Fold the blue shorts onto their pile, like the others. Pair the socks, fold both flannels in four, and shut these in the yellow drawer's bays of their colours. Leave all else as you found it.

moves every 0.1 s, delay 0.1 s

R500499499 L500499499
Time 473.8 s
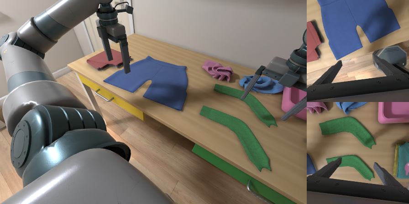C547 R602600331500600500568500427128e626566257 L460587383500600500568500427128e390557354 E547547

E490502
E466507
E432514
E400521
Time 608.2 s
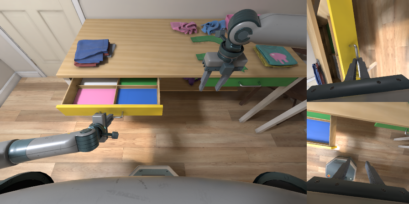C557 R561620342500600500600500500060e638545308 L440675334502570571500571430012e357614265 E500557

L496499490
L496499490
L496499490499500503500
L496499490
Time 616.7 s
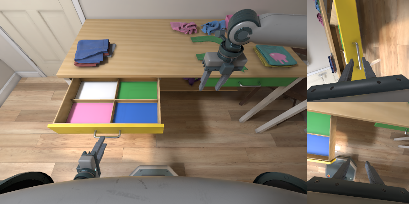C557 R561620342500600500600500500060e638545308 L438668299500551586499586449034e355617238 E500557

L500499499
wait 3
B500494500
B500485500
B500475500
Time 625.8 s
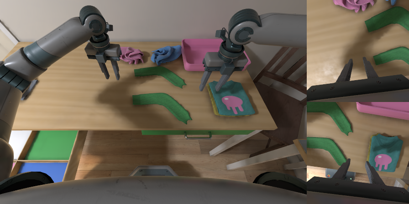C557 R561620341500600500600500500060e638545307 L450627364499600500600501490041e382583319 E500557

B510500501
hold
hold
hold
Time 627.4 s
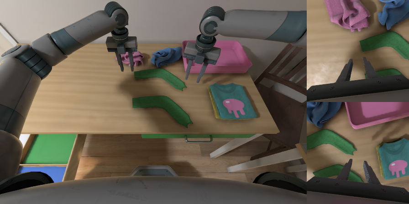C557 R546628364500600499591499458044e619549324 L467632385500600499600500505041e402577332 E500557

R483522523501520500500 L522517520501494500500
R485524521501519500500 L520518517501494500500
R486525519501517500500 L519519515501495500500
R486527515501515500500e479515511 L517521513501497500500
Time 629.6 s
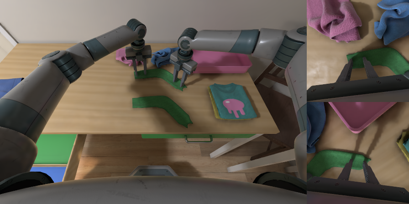C557 R535651376500600499569499428040e604563331 L481652396499600500599501513041e420584335 E500557

R499503499 L500503499
R499503499 L500503499500500500497
R500503499 L500503499
R500503499 L500503499
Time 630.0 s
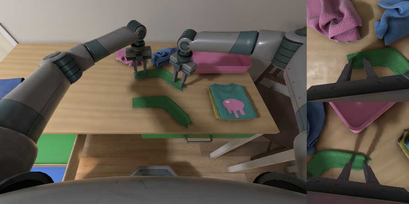C557 R535653376500600499569499428040e604563331 L481653396499600500599501513038e421585335 E500557

R500503499 L499504498
R500503499 L499503498
hold
R500503499 L499503499500500500505
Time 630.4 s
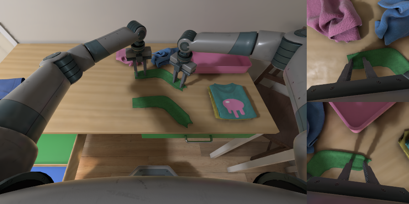C557 R535653377500600500569500428040e604564332 L481653396500600500599500513038e421585335 E500557

hold
L500503499499500500497
hold
hold
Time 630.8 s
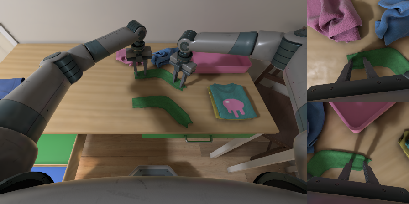C557 R535653377500600500569500428040e604564332 L481653396500600500599500513040e421585336 E500557

L499503499500500500500
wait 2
R500503499500500500490 L499503499500500500490
R499503500500500500490 L501503499500500500490
R498502501500500500490 L502502499500500500490
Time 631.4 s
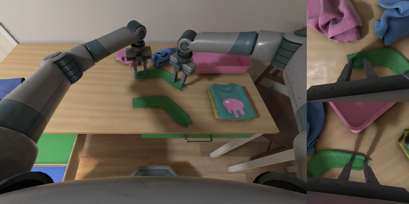C557 R535653377500600500569500428031e604564332 L481653396500600500599500513039e421585336 E500557

R497502502500500499493 L503502499
R497503502500500500490 L504503499
R497502502500500500494 L504503499
R498502501500500500490 L503502499500500500490
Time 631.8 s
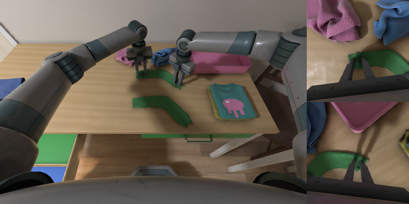C557 R534653378500600500569500428011e603564332 L482653396500600500599500513030e422585336 E500557

R497502502 L504502500500500500490
R497502502500500500497 L504502500500500500490
R497503502 L504503500500500500490
R497502502500500500495 L503503500500500500494
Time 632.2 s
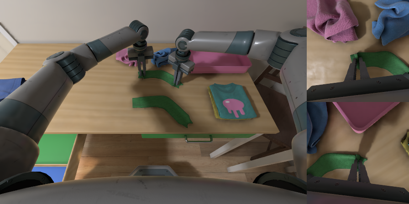C557 R533653379500600500569500428006e602564333 L484653396500600500599500513010e424585336 E500557

R497502502 L504502499500500500495
R497502502 L503502499
L503503499
hold
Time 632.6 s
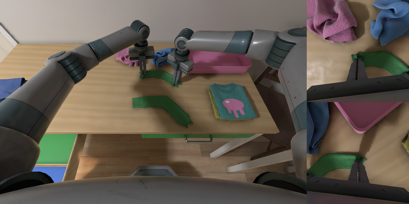C557 R533653380500600500569500428004e601564333 L485653396499600500599501513004e425585336 E500557

hold
L500502499
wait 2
R499498499 L500498499
R499494498 L500492498
R500487497 L500485496
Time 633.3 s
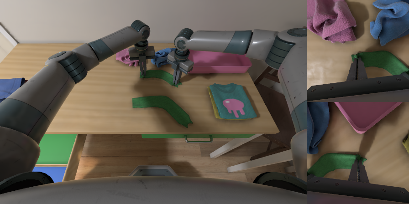C557 R532653379500600500569500428004e601564333 L485652396499600500599501513004e425584336 E500557

R500481494 L500479494
R500478492500501500500 L501477492
R500478490 L501477491500501499500
R500479487 L500479488
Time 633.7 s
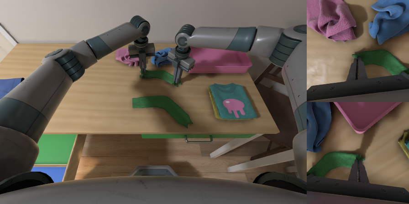C557 R532646377500600500569500427004e603560332 L485645394500600500599500513004e422582336 E500557

R501480484500501500500 L499480485500501500500
R500483481 L499484482
R500486480 L500487480500501500500
R500491480499501500500e505494498 L500491479
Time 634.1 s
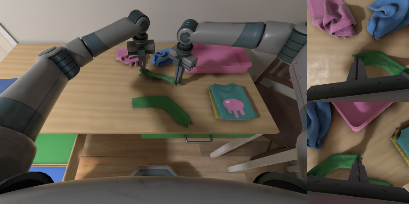C557 R533640372500600500568500427004e606557331 L485639389500600500599500512004e418581336 E500557

R499496480 L499495479499501500500
R499498479 L500497479e492501498
R500499477500501500500 L500498479500501500500
R500499477 L500499479500501500500
